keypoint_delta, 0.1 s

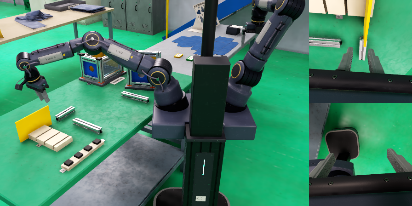R 531 537 1594, 0 100 0, 100 0 -4, 110. L -543 720 1338, 16 96 23, -83 1 55, 31. Base. Camera 888, 0 49 87, 100 0 0

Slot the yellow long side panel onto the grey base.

R500500500 L476513476498501499499501501 B500500500
